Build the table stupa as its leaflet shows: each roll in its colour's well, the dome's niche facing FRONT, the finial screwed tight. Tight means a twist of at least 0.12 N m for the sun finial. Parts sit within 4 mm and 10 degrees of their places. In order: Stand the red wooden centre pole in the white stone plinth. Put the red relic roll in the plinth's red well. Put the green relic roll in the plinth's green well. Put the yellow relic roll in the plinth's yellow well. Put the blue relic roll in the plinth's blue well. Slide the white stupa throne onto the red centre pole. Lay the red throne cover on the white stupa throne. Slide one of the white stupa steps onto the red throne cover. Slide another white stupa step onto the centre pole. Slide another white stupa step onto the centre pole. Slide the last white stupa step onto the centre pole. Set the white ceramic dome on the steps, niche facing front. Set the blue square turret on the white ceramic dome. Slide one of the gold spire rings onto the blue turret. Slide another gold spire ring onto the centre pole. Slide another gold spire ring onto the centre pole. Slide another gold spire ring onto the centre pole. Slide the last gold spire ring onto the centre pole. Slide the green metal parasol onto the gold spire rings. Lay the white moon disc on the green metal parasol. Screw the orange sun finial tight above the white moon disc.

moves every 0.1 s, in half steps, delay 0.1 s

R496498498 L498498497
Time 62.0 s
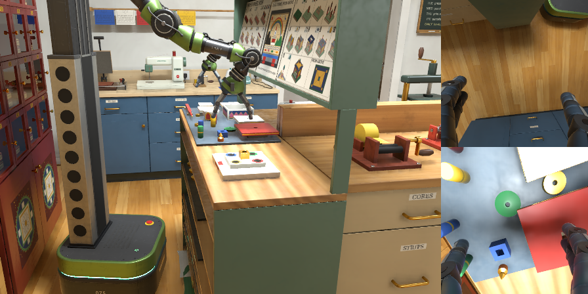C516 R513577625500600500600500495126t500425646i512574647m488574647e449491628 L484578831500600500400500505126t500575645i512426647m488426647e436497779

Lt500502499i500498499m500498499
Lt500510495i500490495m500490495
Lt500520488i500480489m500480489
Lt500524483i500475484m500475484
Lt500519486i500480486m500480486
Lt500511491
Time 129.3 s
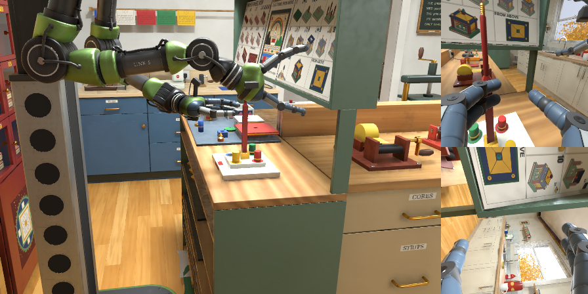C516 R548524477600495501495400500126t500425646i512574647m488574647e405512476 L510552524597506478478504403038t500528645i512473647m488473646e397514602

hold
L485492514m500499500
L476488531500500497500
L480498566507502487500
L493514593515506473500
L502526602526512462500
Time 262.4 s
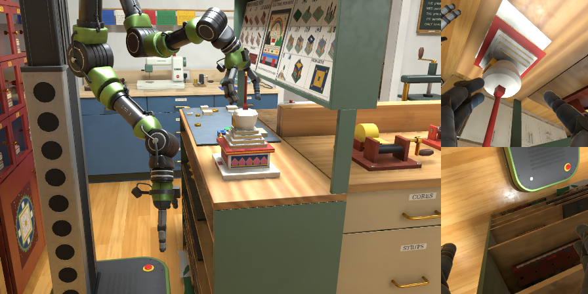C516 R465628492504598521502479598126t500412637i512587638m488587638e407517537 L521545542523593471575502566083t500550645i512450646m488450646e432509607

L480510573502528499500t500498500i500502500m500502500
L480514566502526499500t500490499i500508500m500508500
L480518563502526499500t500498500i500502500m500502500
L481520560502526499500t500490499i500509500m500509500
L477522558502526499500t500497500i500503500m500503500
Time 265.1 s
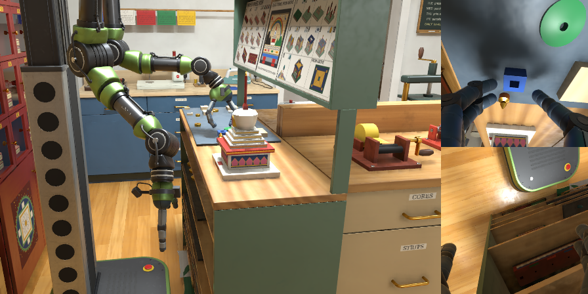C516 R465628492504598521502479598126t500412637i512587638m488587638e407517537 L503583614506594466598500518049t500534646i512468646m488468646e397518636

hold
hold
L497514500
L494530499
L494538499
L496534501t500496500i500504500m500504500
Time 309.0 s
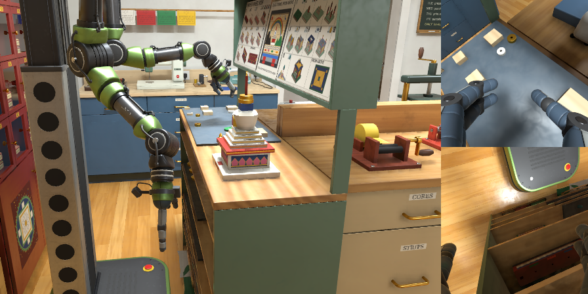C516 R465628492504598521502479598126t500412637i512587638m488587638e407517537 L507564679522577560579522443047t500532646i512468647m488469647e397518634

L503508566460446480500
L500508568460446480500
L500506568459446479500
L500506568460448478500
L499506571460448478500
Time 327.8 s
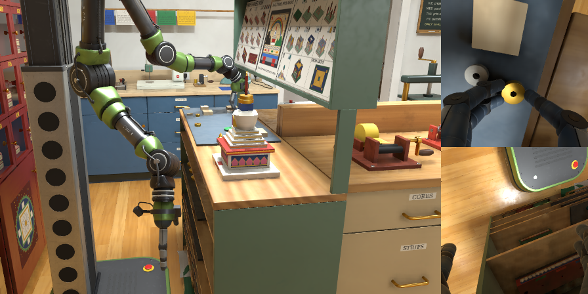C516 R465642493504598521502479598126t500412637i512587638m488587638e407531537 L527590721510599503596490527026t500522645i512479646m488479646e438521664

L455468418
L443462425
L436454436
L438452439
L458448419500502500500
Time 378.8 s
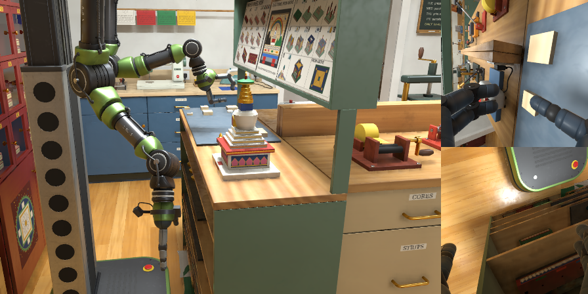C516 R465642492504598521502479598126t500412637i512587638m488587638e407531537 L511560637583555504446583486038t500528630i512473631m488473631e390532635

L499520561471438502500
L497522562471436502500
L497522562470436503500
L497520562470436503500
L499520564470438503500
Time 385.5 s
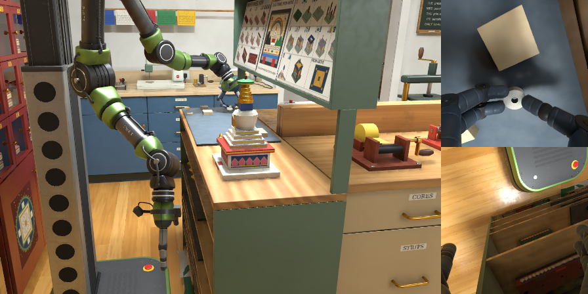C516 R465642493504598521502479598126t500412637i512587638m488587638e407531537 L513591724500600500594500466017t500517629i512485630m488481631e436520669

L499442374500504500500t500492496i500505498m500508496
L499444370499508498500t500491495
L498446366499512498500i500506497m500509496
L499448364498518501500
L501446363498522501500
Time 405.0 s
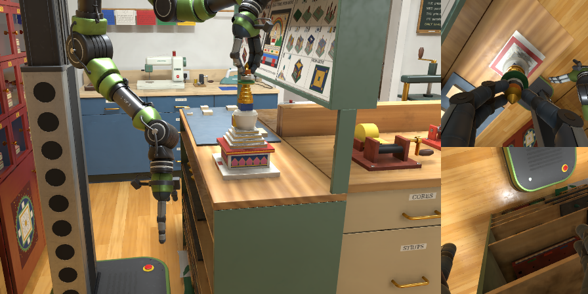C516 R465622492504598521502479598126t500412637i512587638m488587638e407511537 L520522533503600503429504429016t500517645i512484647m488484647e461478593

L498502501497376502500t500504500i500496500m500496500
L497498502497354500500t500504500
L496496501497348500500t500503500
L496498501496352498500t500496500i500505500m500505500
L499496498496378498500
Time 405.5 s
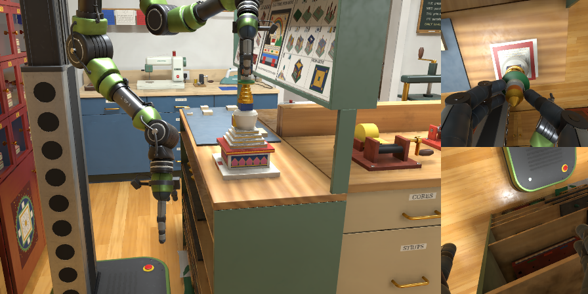C516 R465621492504598521502479598126t500412637i512587638m488587638e406511537 L520523533500600501508501400026t500522645i512480647m488480647e452489599

L499498498498418497500
L500498500499496498500t500500499i500501499m500501499
L496498501502572499500t500495498i500504498m500504498
L497498502502624499500t500491496i500508497m500507497
L496498501500646500500t500488496i500509497m500509497
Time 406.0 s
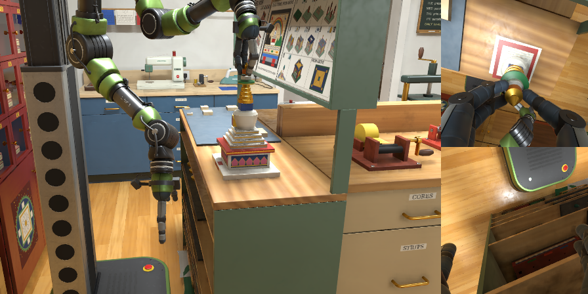C516 R465622492504598521502479598126t500412637i512587638m488587638e407511537 L520523533500600500536500407018t500519645i512484647m488485646e448492600

L497496502498652501500m500507497
L496496501498650501500t500492497i500507497m500505498
L496496501497626502500t500498499i500502499m500502499
L494496502497586502500t500501500i500499500m500499500
L497496502498506501500t500503500i500498500m500498500
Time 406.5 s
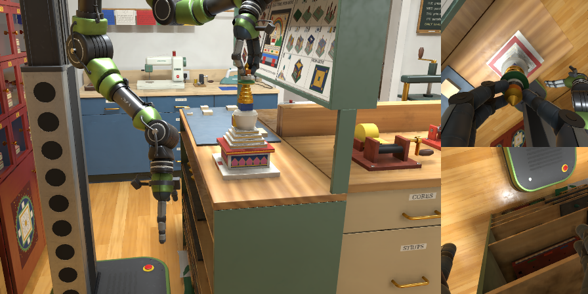C516 R465622492504598521502479598126t500412637i512587638m488587638e407511537 L520523533501600500433501426016t500517644i512484646m488486646e460480595

L497496502500430500500t500503500i500497500m500497500
L497498502500376500500i500498500
L496498501498354501500
L496498501497348500500
L497496500496352498500t500498501i500504500m500502501
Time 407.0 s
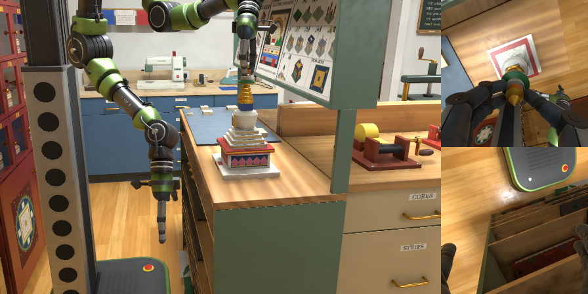C516 R465621492504598521502479598126t500412637i512587638m488587638e406511537 L520523533500600501485501401022t500521644i512481646m488483646e455486598

L499496498496378498500
L500496500496418498500t500499500i500501500m500501500
L498498501499496498500t500496498i500502498m500503498
L497500502502572499500t500492496i500506497m500505497
L497500502502624499500t500496499i500503499m500502499
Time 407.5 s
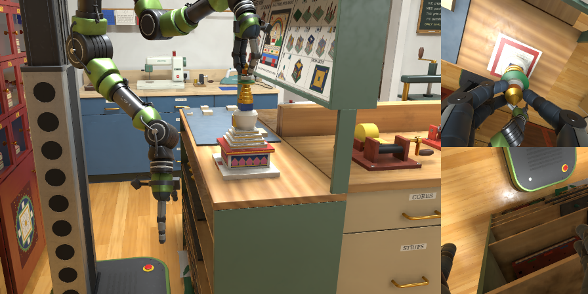C516 R465622492504598521502479598126t500412637i512587638m488587638e407511537 L520523533500600500542500409018t500519644i512483646m488485646e447493600

L496498501500646500500t500496499i500503499m500502499
L496498501498652501500t500496499i500504499m500503499
L496498501498650501500i500503499
L496496501497626502500t500499500i500501500m500501500
L496496501497586502500t500501500i500499500m500499500
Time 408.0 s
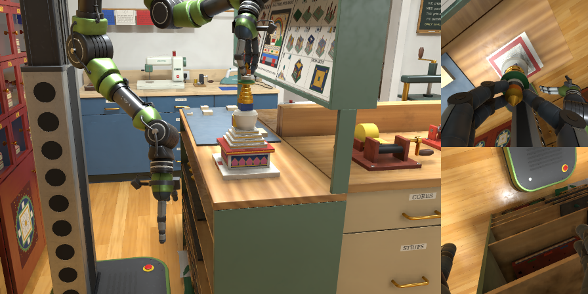C516 R465622492504598521502479598126t500412637i512587638m488587638e407511537 L520523533502600501445502416016t500518644i512484645m488486645e457483596

L496496501498514501500t500502500i500498500m500498500
L497498502500444500500
L497498502500396500500
L497498502498376501500
L496498501497372500500
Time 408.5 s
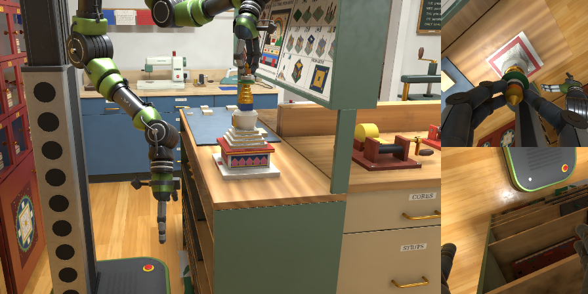C516 R465622492504598521502479598126t500412637i512587638m488587638e407511537 L520523533501600501457501410020t500520644i512482646m488483645e458482596

L498498501497372500500
L498498501497370500500
L500498500497378500500
L497498500499412498500
hold
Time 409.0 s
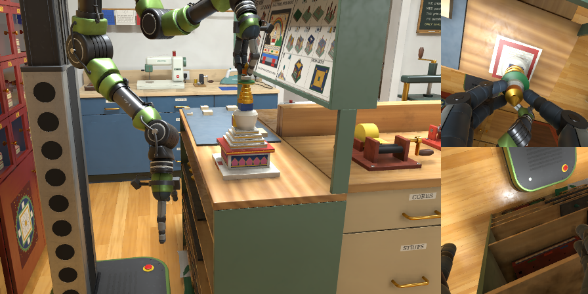C516 R465622492504598521502479598126t500412637i512587638m488587638e407511537 L520523533500600500545500411021t500520644i512482646m488483645e448492600

L496496501499482498500t500499500
Lt500500501i500498501m500497501
Lt500501501m500496501
Lt500502501i500498501
L498500501500502500500t500497501i500504501m500503501
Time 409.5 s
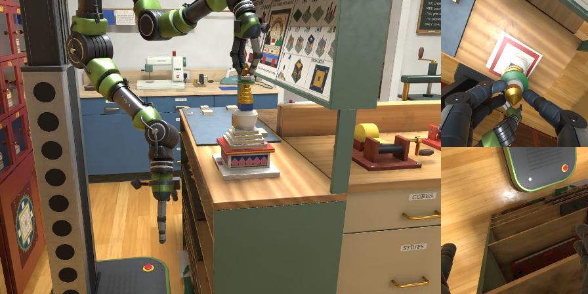C516 R465622492504598521502479598126t500412637i512587638m488587638e407511537 L520523533500600499557499418022t500520645i512481646m488482646e446493599

L498500501500504500500
L500500500502530499500t500496500
L498498501502576499500t500495498i500505498m500504499
L498498501502618499500t500489495i500510496m500508497
L497498502500642500500t500487494i500511495m500509496
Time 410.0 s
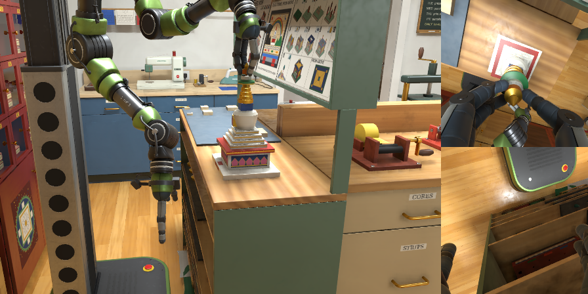C516 R465622492504598521502479598126t500412637i512587638m488587638e407511537 L520523532500600501543500410017t500518646i512483647m488484647e447492599

L497498502498650501500t500487495i500511496m500509497
L497496502498652501500t500486495i500512496m500510497
L496496501498636501500t500493498i500506498m500505499
L496496501497608502500t500501500i500499500m500499500
L496496501498546501500t500502500i500498500m500498500
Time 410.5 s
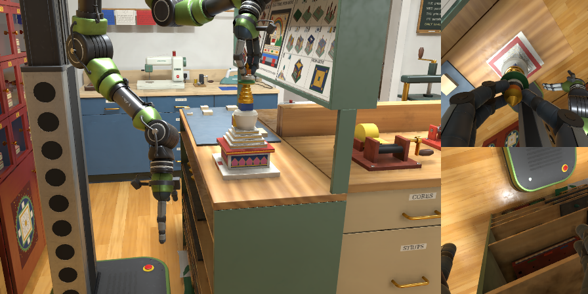C516 R465622492504598521502479598126t500412637i512587638m488587638e407511537 L520523533502600501438501422015t500517645i512484647m488485646e459482596

L498496501498464501500t500503500i500497500m500497500
L498498501501398502500t500503500i500497500m500497500
L497498502498362501500
L494498502498350501500
L496496501497348500500i500498500m500498500
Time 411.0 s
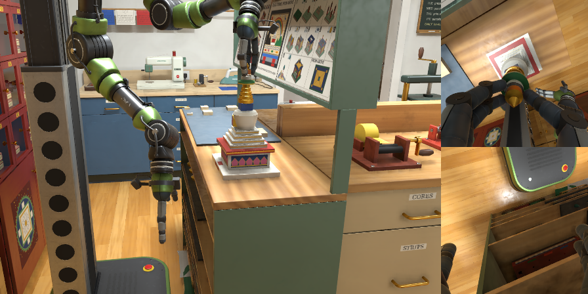C516 R465622492504598521502479598126t500412637i512587638m488587638e407511537 L520523533500600501475501403023t500521645i512480647m488481646e457484597

L498496501496364498500t500497501i500505500m500504500
L499496498498392497500
L499498498498456497500t500496500
L497500500500536497500t500497499i500503499
L497500502502602499500t500491496i500507497m500506497
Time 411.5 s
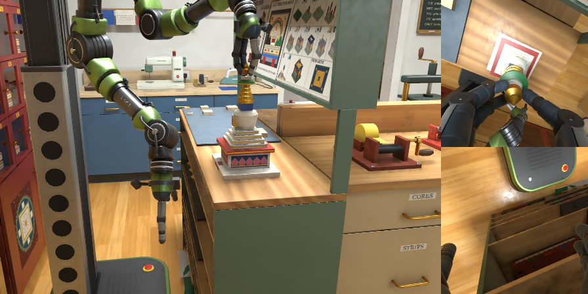C516 R465622492504598521502479598126t500412637i512587638m488587638e407511537 L520523532500600500548500412018t500519646i512484647m488484647e447492599

L497498502502638499500t500486494i500511495m500511496
L498498501500650500500m500510496
L497498502498654501500t500485494i500512495m500511496
L496496501497640502500t500493497i500506498m500505498
L494496502497610502500t500501500i500500501m500499500
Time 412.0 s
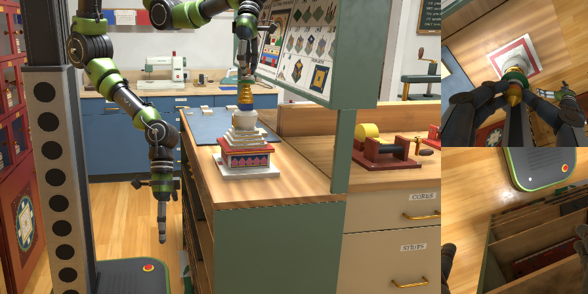C516 R465622492504598521502479598126t500412637i512587638m488587638e407511537 L520523533502600501453502412014t500516644i512485646m488486646e456485597

L496496501498546501500t500502500i500498500m500498500
L497496502498466501500t500503500i500497500m500497500
L497496502501400502500t500503500i500497499m500497500
L497498502498362501500i500498500
L496498501498350501500
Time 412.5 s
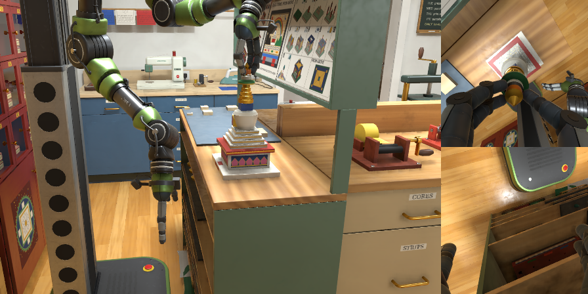C516 R465622492504598521502479598126t500412637i512587638m488587638e407511537 L520523533501600501454501411022t500520645i512481646m488482646e459482596

L497498500497348500500i500498500m500498500
L499496498496364498500t500497501i500504501m500503501
L502496499498392497500
L500498500498456497500
L496498501500536497500t500498499i500503499m500502499
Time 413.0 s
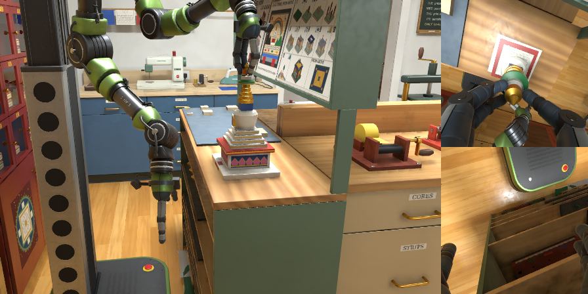C516 R465622492504598521502479598126t500412637i512587638m488587638e407511537 L520523533500600500542500409020t500519645i512482647m488483647e448492599

L494500502502602499500t500491497i500508497m500507497
L497500502502638499500t500485493i500513494m500512495
L498498501500650500500t500484494
L496498501498654501500t500485494i500513495m500511496
L496496501497638502500t500493497i500506498m500505498
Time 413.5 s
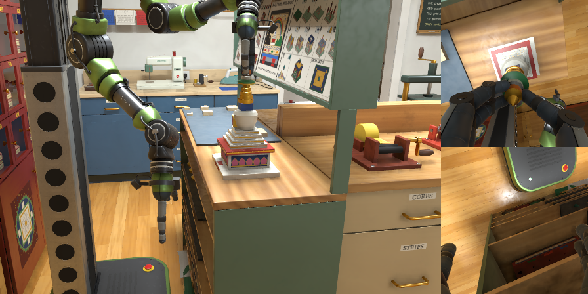C516 R465622492504598521502479598126t500412637i512587638m488587638e407511537 L520523533501600501484502401014t500517644i512485646m488486646e454487598

L496496501498610504500t500501500i500500501m500500501
L497498502500550503500t500502500i500498500m500498500
L497498502500476500500t500503500i500497500m500497500
L497500502500416500500t500503500i500497499m500497499
L497498502498384501500
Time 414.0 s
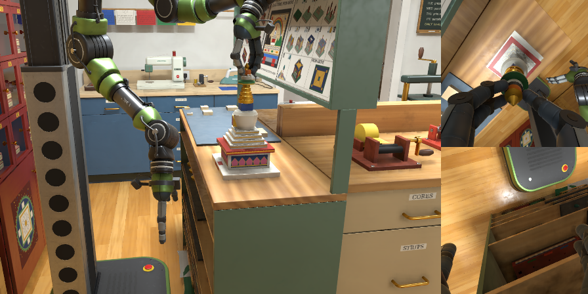C516 R465622492504598521502479598126t500412637i512587638m488587638e407511537 L520523533501600500430501428018t500519644i512483647m488484646e461478594

L497498502498374501500
L498498501497370500500i500498501m500497501
L499498498497392500500t500501501
L499498498496432498500
L497498500499470498500i500499500
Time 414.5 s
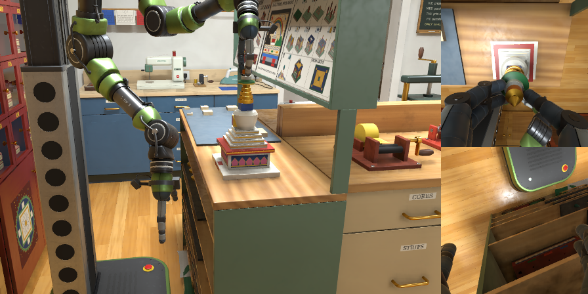C516 R465621492504598521502479598126t500412637i512587638m488587638e407511537 L520523533500600500515500401025t500522645i512479647m488480646e451490599

Lm500499500
L497498502
hold
Lt500496500i500505500m500504500
L497496502500504500500t500495500
L497496502500510500500t500495500i500505500
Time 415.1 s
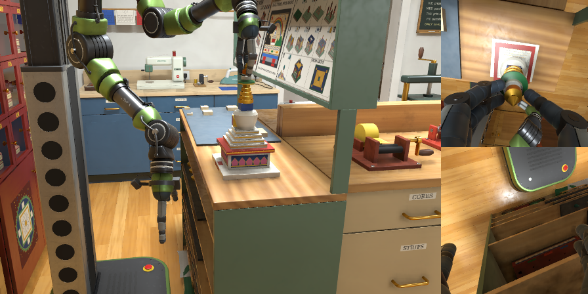C516 R465622492504598521502479598126t500412637i512587638m488587638e407511537 L520523532500600500522500403026t500522645i512479647m488479646e449491600

L497496502500538500500t500499500i500501500m500500501
L497496502500570500500t500490496i500508497m500507498
L497498502500594500500t500482492i500514494m500513495
L494498502500604500500t500480491i500516494m500515494
L494496502500608500500t500482492i500514495
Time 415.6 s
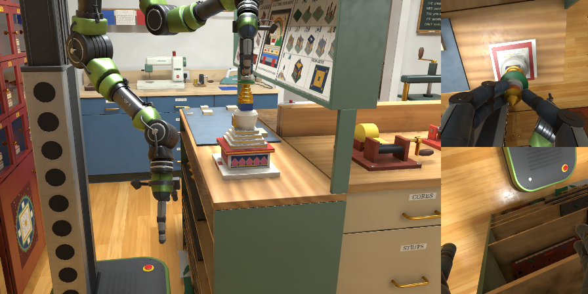C516 R465622492504598521502479598126t500412637i512587638m488587638e407511537 L520523533500600500497500400016t500517645i512484646m488484646e453488599

L494496502500606500500t500487495i500510497m500510497
L494496502498592501500t500496499i500503499m500503499
L494496502498566501500t500501500i500499500m500499500
L497496502498498501500t500502500i500498500m500498500
L498498501500426500500t500503500i500497500m500497500
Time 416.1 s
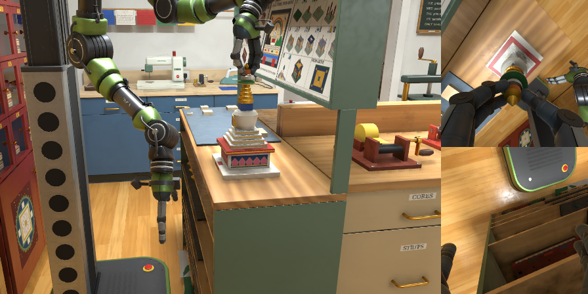C516 R465622492504598521502479598126t500412637i512587638m488587638e407511537 L520523533501600500428500430016t500517645i512484646m488484646e461478594

L498498501500374500500
L498498501500354500500t500502500
L497496500497348500500
L498498501496352498500t500497500i500504500m500503500
L499498498496378498500m500504500
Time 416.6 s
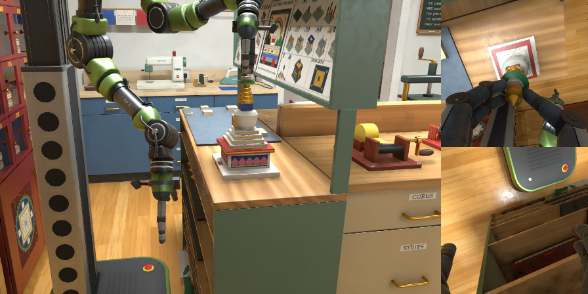C516 R465621492504598521502479598126t500412637i512587638m488587638e407511537 L520523533500600502497502400022t500520645i512481646m488481646e453488598

L499498498498418497500
L498498501499496498500t500496499i500503499m500503499
L494498502502572499500t500487494i500511495m500510496
L495498504502624499500t500480490i500517492m500515493
L496498501499646498500t500482492i500515494m500513495
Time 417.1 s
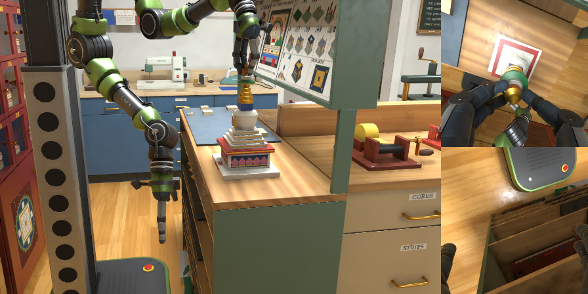C516 R465622492504598521502479598126t500412637i512587638m488587638e407511537 L520523533500600501535501406016t500517645i512484646m488485646e448492599

L497496502497652500500t500481491i500516493m500513494
L496496501498650501500t500485494i500512495m500511496
L494496502498624501500t500495498i500504499m500504499
L494496502498584504500t500501500i500499500m500499500
L497496502498504501500t500502500i500498500m500498500
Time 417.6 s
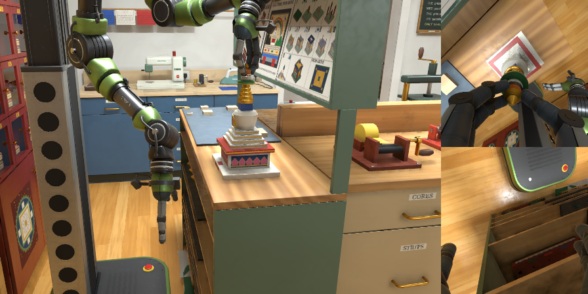C516 R465622492504598521502479598126t500412637i512587638m488587638e407511537 L520523533502600501438501422014t500516644i512484646m488485645e460480595

L498496501498430501500t500502500i500498500m500498500
L498498501500376500500
L497498502498354501500
L496498501497348500500
L498496501497352500500t500503501i500503500m500502501
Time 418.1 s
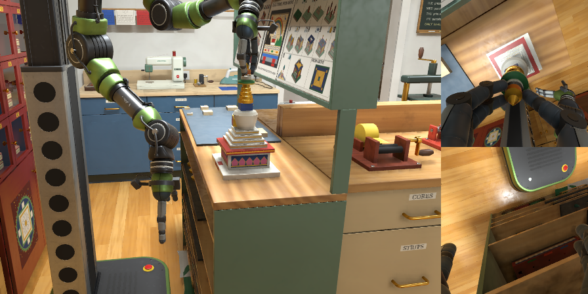C516 R465622492504598521502479598126t500412637i512587638m488587638e406511537 L520523533500600501475501403020t500519644i512482646m488483646e455486598

L499496498496378498500t500497499i500504499m500503499
L499496498496418498500t500484494i500513496m500512496
L497498500499496498500t500472486i500521491m500521491
L496498501502572499500t500472485i500523489m500522490
L497498502502624499500i500524489m500522490
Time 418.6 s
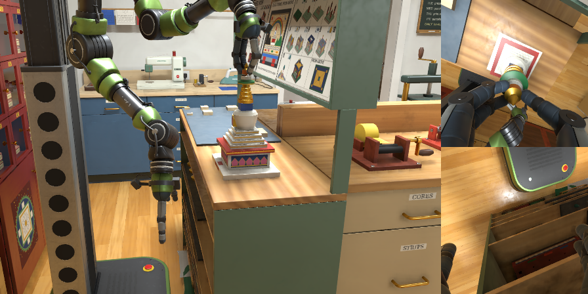C516 R465622492504598521502479598126t500412637i512587638m488587638e407511537 L520523532500600500547500412014t500516643i512485646m488486645e447493600

L497498502500646500500t500475487i500523489
L497498502498652501500i500522490m500521491
L496496501497650502500t500481492i500517493m500516494
L496496501497626502500t500493497i500506498m500505498
L496496501497586502500t500501500i500499500m500499500
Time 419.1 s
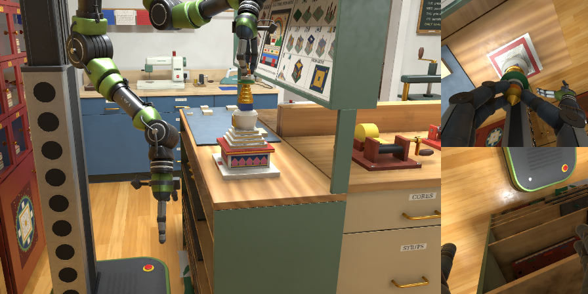C516 R465622492504598521502479598126t500412637i512587638m488587638e407511537 L520523533501600502463502407012t500515643i512485645m488486645e458483596

L497496500498514501500t500502500i500498500m500498500
L498496501498444501500
L497498502498396501500
L497498502498376501500
L497498502497372500500
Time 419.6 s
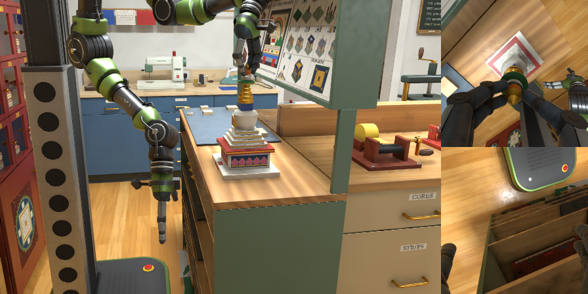C516 R465622492504598521502479598126t500412637i512587638m488587638e407511537 L520523533501600500442501419018t500519643i512483646m488483646e459482596

L498498501499378498500
L497498500497414500500t500499499
L497498500499452498500
Lt500498499
hold
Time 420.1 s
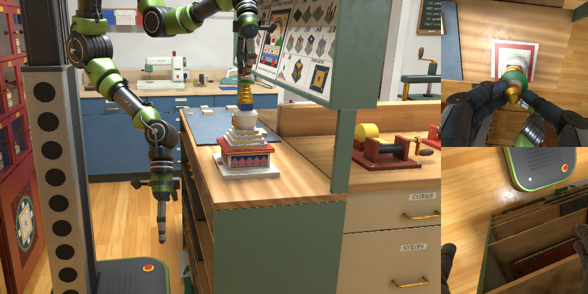C516 R465622492504598521502479598126t500412637i512587638m488587638e407511537 L520523532500600500520500402018t500519643i512483646m488483645e450491600

hold
hold
L497500502500504500500t500494499i500507498m500506498
L497500502500510500500t500483493i500516494m500515494
L497500502500538500500t500474487i500523490m500523490
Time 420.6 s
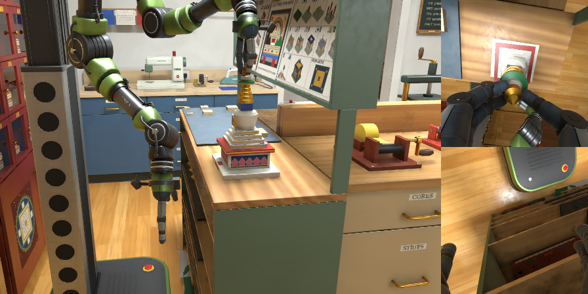C516 R465622492504598521502479598126t500412637i512587638m488587638e407511537 L520523532501600500522500402017t500518643i512483646m488483645e449491600

L497500502500570500500
L497500502500594500500t500475487i500522490m500522490
L496498501500604500500m500522491
L496498501498608501500
L496498501498606501500t500481491i500516493m500516493
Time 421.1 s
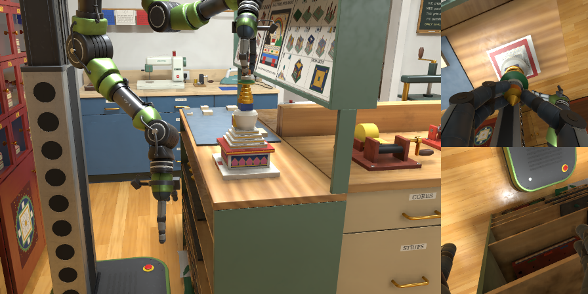C516 R465622492504598521502479598126t500412637i512587638m488587638e407511537 L520523533501600501468501405013t500516642i512486645m488486645e455486598

L496498501498592501500t500493497i500506498m500506498
L496498501498566501500t500501500i500499500m500499500
L496500501500498500500t500501500
L497500502500426500500
L497500502500374500500
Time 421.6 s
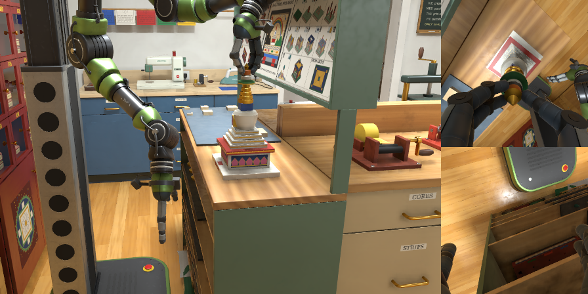C516 R465622492504598521502479598126t500412637i512587638m488587638e407511537 L520523533501600500432501427017t500518643i512484645m488483645e461478594

L497498502498354501500
L497498502497346500500
L498498501496350498500t500501501
L499498498496374498500t500489497i500510497m500511497
L499496498495416496500t500477489i500519492m500519492
